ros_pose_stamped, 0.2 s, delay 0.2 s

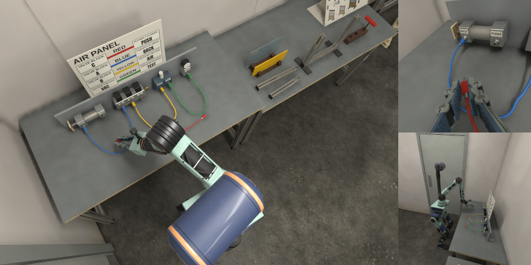R 522 270 99, 63 53 -57, 64 -77 -1, 14. Base. Camera -42 223 1376, 30 -23 -93, -52 -85 4
pose: {position: {x: 0.5221, y: 0.2702, z: 0.0986}, orientation: {x: -0.834, y: -0.299, z: -0.435, w: 0.161}}
gripper: {position: 0.0145}
base: {forward: 0.0000, left: 0.0000, turn_left: 0.000}

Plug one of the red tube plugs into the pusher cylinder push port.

pose: {position: {x: 0.5672, y: 0.2777, z: 0.1003}, orientation: {x: -0.869, y: -0.170, z: -0.456, w: 0.089}}
gripper: {position: 0.0000}
